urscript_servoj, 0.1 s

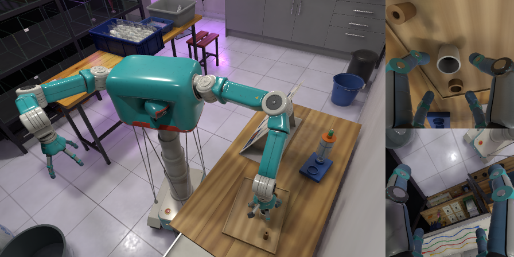R joints 95 50 -65 85 -78 104 147, 494 -189 354, 0 0 -100, 0 100 0, 126, tips 0 -73 123, 72 0 123, 0 72 123, -72 0 123. L joints 75 88 -106 89 -79 66 -62, 369 571 85, -18 9 -98, 27 -95 -14, 75, tips 0 44 123, 44 0 123, 0 -44 123, -44 0 123. Torso joints 510. Base. Camera 930 525 1083, -66 -26 -70, -27 96 -10
servoj([1.6573, 0.8763, -1.1338, 1.4786, -1.3607, 1.8079, 2.5626]) # right
rq_move(0) # right
set_thumb([0.000, -0.073, 0.123]) # right
set_index([0.072, 0.000, 0.123]) # right
set_middle([0.000, 0.072, 0.123]) # right
set_ring([-0.072, 0.000, 0.123]) # right
servoj([1.3013, 1.5318, -1.8444, 1.5461, -1.3856, 1.1506, -1.0844]) # left
rq_move(104) # left
set_thumb([0.000, 0.044, 0.123]) # left
set_index([0.044, 0.000, 0.123]) # left
set_middle([0.000, -0.044, 0.123]) # left
set_ring([-0.044, 0.000, 0.123]) # left
set_torso([0.510])
set_base([0.000, 0.000, 0.0000])

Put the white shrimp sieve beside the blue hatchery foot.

servoj([1.2603, 1.4982, -1.8476, 1.5167, -1.3881, 1.1087, -1.0858]) # left
rq_move(109) # left
set_thumb([0.000, 0.043, 0.123]) # left
set_index([0.043, 0.000, 0.123]) # left
set_middle([0.000, -0.043, 0.123]) # left
set_ring([-0.043, 0.000, 0.123]) # left
set_base([0.000, 0.000, 0.0003])
